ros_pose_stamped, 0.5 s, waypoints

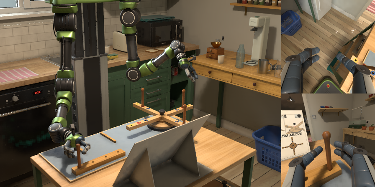R 733 -469 103, 96 -29 0, -29 -96 0, 29, tips 0 -23 145, 12 23 146, -12 22 146. L 448 462 202, 45 35 -82, 62 -79 0, 43, tips 0 31 146, 12 -30 146, -12 -30 147. Base. Camera 1964 -978 847, -78 53 -34, 56 83 0
right_pose: {position: {x: 0.7326, y: -0.4687, z: 0.1025}, orientation: {x: 0.699, y: -0.101, z: 0.700, w: 0.104}}
right_gripper: {position: 0.0288}
right_thumb: {thumb_x: 0.0000, thumb_y: -0.0231, thumb_z: 0.1451}
right_index: {index_x: 0.0115, index_y: 0.0233, index_z: 0.1462}
right_middle: {middle_x: -0.0115, middle_y: 0.0224, middle_z: 0.1463}
left_pose: {position: {x: 0.4485, y: 0.4619, z: 0.2017}, orientation: {x: -0.902, y: -0.311, z: -0.283, w: 0.098}}
left_gripper: {position: 0.0434}
left_thumb: {thumb_x: 0.0000, thumb_y: 0.0307, thumb_z: 0.1456}
left_index: {index_x: 0.0115, index_y: -0.0298, index_z: 0.1462}
left_middle: {middle_x: -0.0115, middle_y: -0.0299, middle_z: 0.1468}
base: {forward: 0.0000, left: 0.0000, turn_left: 0.000}

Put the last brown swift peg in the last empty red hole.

right_pose: {position: {x: 0.7341, y: -0.4694, z: 0.1026}, orientation: {x: 0.699, y: -0.104, z: 0.701, w: 0.101}}
right_gripper: {position: 0.0246}
right_thumb: {thumb_x: 0.0000, thumb_y: -0.0214, thumb_z: 0.1452}
right_index: {index_x: 0.0115, index_y: 0.0192, index_z: 0.1465}
right_middle: {middle_x: -0.0115, middle_y: 0.0199, middle_z: 0.1463}
left_pose: {position: {x: 0.4481, y: 0.4620, z: 0.2017}, orientation: {x: -0.902, y: -0.310, z: -0.284, w: 0.098}}
left_gripper: {position: 0.0437}
left_thumb: {thumb_x: 0.0000, thumb_y: 0.0309, thumb_z: 0.1457}
left_index: {index_x: 0.0115, index_y: -0.0301, index_z: 0.1463}
left_middle: {middle_x: -0.0115, middle_y: -0.0302, middle_z: 0.1469}
